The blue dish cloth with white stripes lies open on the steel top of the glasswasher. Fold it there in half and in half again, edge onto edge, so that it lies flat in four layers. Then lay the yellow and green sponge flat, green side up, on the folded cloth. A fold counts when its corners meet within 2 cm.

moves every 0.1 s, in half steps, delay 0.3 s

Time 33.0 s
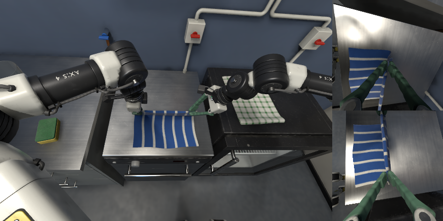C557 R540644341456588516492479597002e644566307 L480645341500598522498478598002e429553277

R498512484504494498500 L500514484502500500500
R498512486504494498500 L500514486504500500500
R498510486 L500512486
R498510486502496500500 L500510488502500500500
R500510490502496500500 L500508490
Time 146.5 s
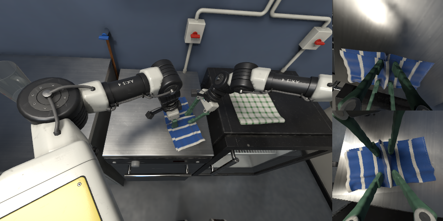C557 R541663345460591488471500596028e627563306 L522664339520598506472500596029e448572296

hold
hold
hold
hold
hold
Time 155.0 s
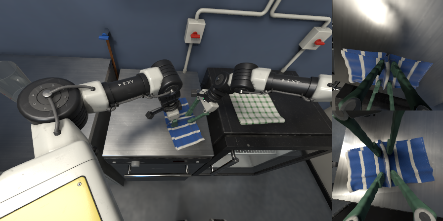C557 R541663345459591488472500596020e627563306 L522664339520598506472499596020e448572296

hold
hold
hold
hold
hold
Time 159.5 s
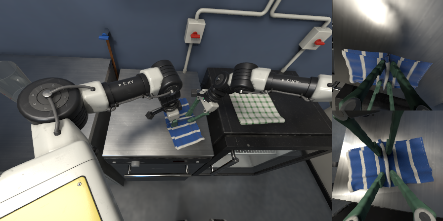C557 R541663345459591488472500596015e627564306 L522664339520598506472499596015e448572296

hold
hold
hold
hold
hold
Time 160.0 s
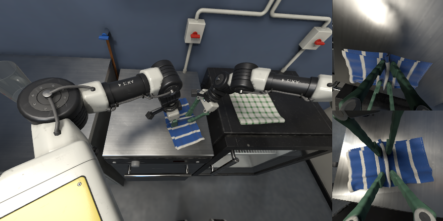C557 R541664345459591488472500596015e627564306 L522664339520598507472499596015e447572296

hold
hold
hold
hold
hold
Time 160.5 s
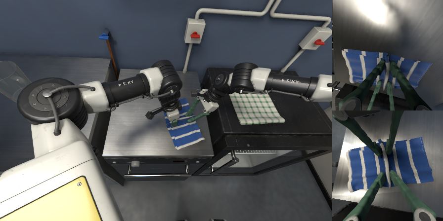C557 R541664345459591488472500596015e627564306 L522664339520598507472499596015e447572296

hold
hold
hold
hold
hold
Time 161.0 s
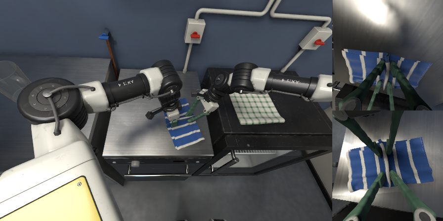C557 R541664345459591488472500596015e627564306 L522664339520598507472499596015e447572296

hold
hold
hold
hold
hold
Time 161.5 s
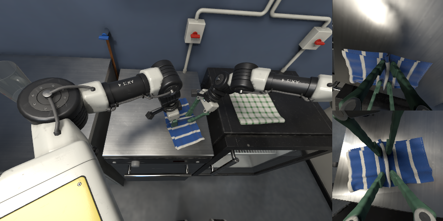C557 R541664345459591488472500596015e627564306 L522664339520598507472499596015e447572296

hold
hold
hold
hold
hold
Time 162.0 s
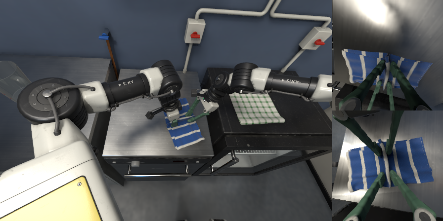C557 R541664345459591488472500596015e627564306 L522664339520598507472499596015e447572296

hold
hold
hold
hold
hold
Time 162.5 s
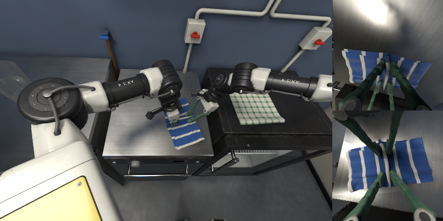C557 R541664345459591488472500596015e627564306 L522664339520598507472499596015e447572296

hold
hold
hold
hold
hold
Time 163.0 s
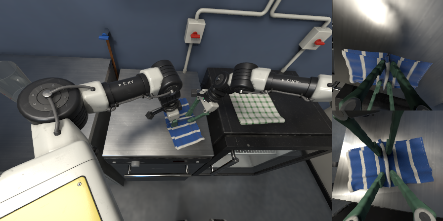C557 R541664345459591488472500596015e627564306 L522664339520598507472499596015e447572296

hold
hold
hold
hold
R500508500500500500496 L500504502500500500497
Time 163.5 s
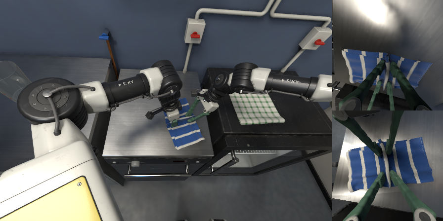C557 R541664345459591488472500596015e627564306 L522664339520598507472499596015e447572296

hold
hold
hold
hold
hold
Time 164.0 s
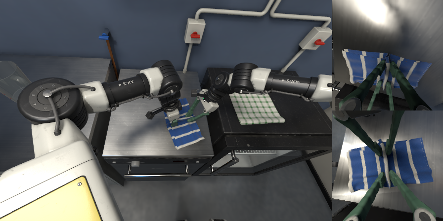C557 R541664345459590488472500596011e627564306 L522664339520598507472499596012e448572296

hold
hold
hold
hold
hold
